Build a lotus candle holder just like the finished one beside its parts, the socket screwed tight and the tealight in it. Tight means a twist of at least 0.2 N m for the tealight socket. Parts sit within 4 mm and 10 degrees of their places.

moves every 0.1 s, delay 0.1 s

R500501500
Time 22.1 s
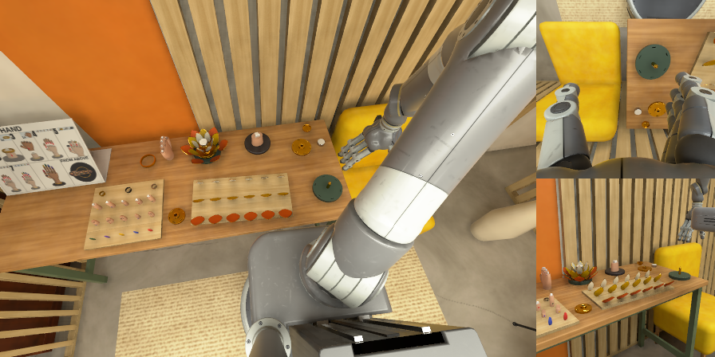C562 R590686372500600500401500488152t500408676i530590678m500590678r470590678e569539316 E494562

Ri500503499r500503499
Ri500513494r500513494
Ri500520490r500520490
Ri500528482r500528482
Ri500522485r500522485
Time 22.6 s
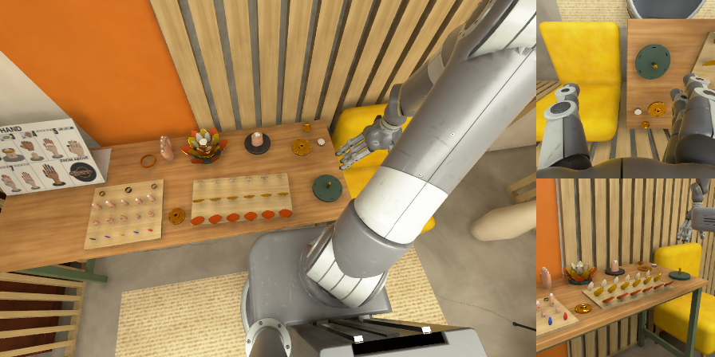C562 R590686372500600500401500488152t500408676i530609669m500590678r470609669e569539316 E494562

Ri500515489r500515489
Ri500507494r500507494
hold
Rt500501500m500499500
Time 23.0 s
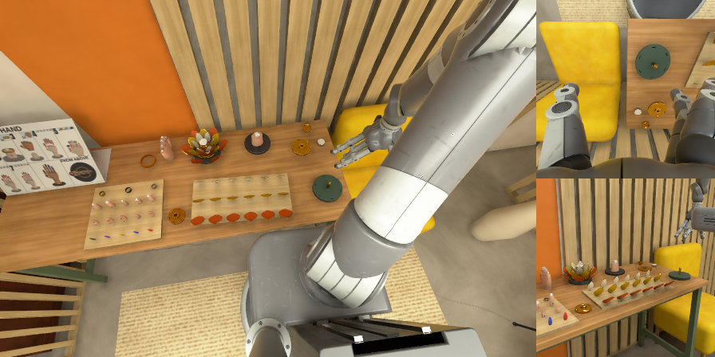C562 R590686372500600500401500488152t500407676i530622659m500590678r470622659e569539316 E494562

R499500501t500509500m500491500
R497497503t500512500m500488500
R493498507t500511500m500489500
R489502510t500509499m500490499
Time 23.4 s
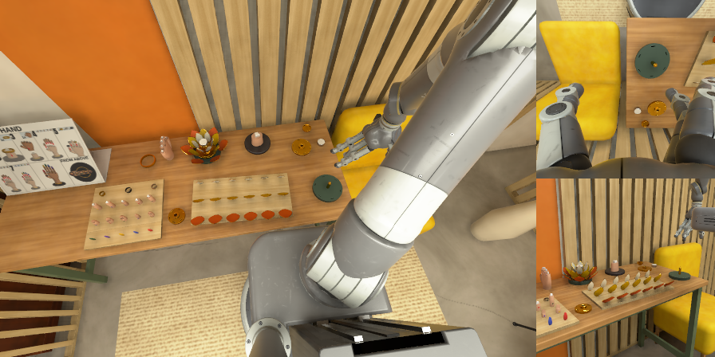C562 R589685374500600500401500488137t500418676i530621661m500578679r470621661e567539317 E494562

R486507513t500508499m500489499
R484509516t500507499m500489499
R483511519t500506500m500488500
R481512520t500507500m500487500
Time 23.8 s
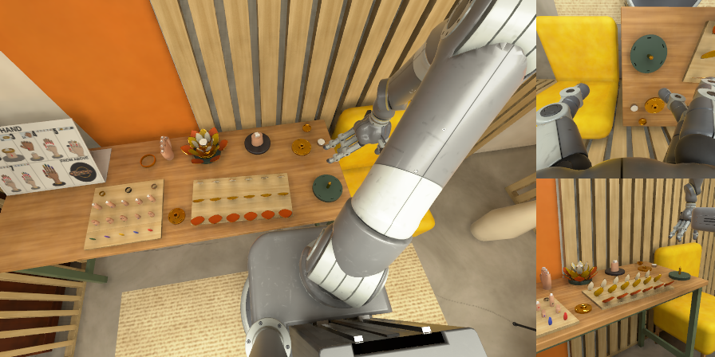C562 R582689380500600500401500488115t500427676i530621661m500565678r470621661e565542323 E494562

R480513520t500508500m500487500
R479514520t500509500m500488500
R480514520t500509500m500488497
R480514520t500509500m500488492
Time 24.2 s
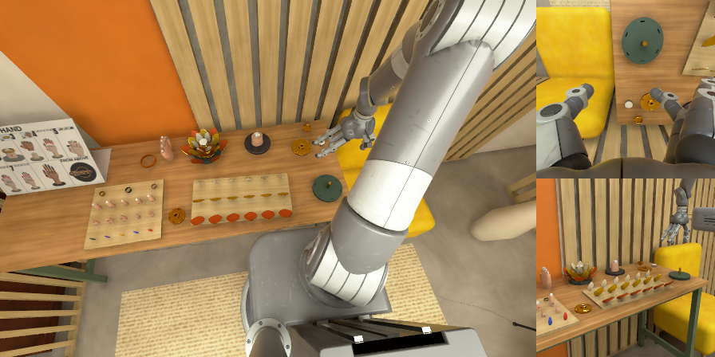C562 R573694389500600500401500488091t500435676i530621661m500550677r470621661e562548331 E494562

R481514520t500509500m500487487
R481514520t500510500m500488486
R480515520t500510500m500496493
R480515520t500510499m500497495
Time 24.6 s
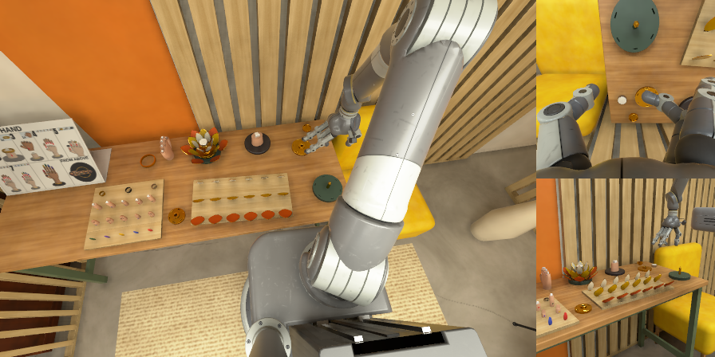C562 R564700398500600500401500488066t500445676i530621661m500534663r470621661e558554339 E494562

R480515520t500512492m500498498
R480515520t500512487
R481515520t500512484m500499499
R481515520t500510491m500496498
